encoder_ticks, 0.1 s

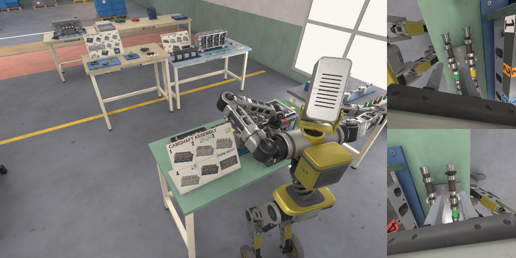R joints 72 77 -75 131 -95 90 -55, 319 -286 125, 0 0 -100, -95 -32 0, 34. L joints 113 20 -102 130 -76 74 0, 257 33 178, 0 0 -100, 96 -28 0, 34. Torso joints 416. Base. Camera -543 698 1042, 76 -19 -62, -27 -96 -3
2862,2925,1189,3542,965,3071,1421,34,3332,2270,887,3532,1185,2885,2050,34,416,0,0,2048

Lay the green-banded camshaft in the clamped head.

2827,2921,1169,3537,923,3036,1467,34,3284,2247,807,3547,1082,2827,2257,34,416,0,0,2048
